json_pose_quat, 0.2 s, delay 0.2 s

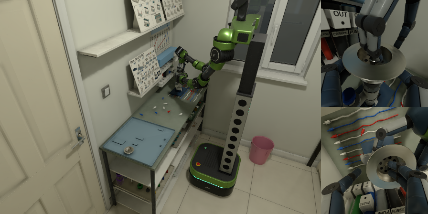R 582 -360 1032, 1 3 -100, 19 98 3, 60, tips 0 -39 146, 12 38 147, -12 39 147. L 585 -321 1000, 62 -74 -26, -76 -65 0, 69, tips 0 42 145, 12 -45 147, -12 -44 147. Base. Camera -169 1647 1980, 37 -74 -56, -89 -45 0
{"right": {"position": [0.582, -0.360, 1.032], "rotation": [0.003, 0.094, 0.995, 0.014], "gripper": 0.060, "thumb": [0.000, -0.039, 0.146], "index": [0.012, 0.038, 0.147], "middle": [-0.012, 0.039, 0.147]}, "left": {"position": [0.585, -0.321, 1.000], "rotation": [0.256, 0.721, -0.335, 0.551], "gripper": 0.069, "thumb": [0.000, 0.042, 0.145], "index": [0.012, -0.045, 0.147], "middle": [-0.012, -0.044, 0.147]}, "base": [0.000, 0.000, 0.000]}

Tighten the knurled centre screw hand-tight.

{"right": {"position": [0.601, -0.359, 1.025], "rotation": [-0.004, -0.160, 0.987, -0.013], "gripper": 0.061, "index": [0.012, 0.041, 0.148], "middle": [-0.012, 0.036, 0.148]}, "left": {"gripper": 0.054, "thumb": [0.000, 0.025, 0.142], "index": [0.012, -0.029, 0.146], "middle": [-0.012, -0.030, 0.146]}}
